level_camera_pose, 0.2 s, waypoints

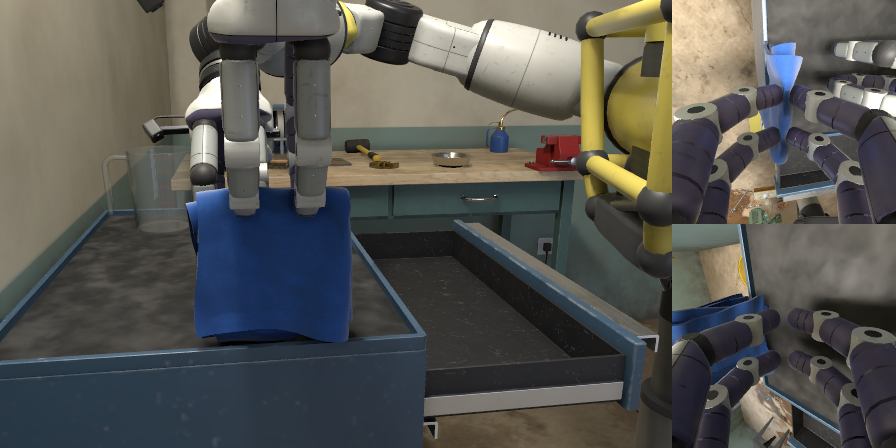R -120 210 708, 10 76 -64, -7 64 76, 7, tips 29 -16 234, 29 17 234, -29 17 234, -29 -17 234. L -59 114 585, -2 98 19, -15 -19 97, 4, tips 29 16 233, 29 -13 232, -29 -15 233, -29 14 233. Camera 1242, 0 24 97, 100 0 0
R470552427510576436493564576007t500500500i500500500m500500500r500500500 L485528396498598519485481597004t500500500i500500500m500500500r500500500

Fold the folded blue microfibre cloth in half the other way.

R470552427510577436493564576007 L486530393498599517484483597000t501473487i500535481m500537480r500463480
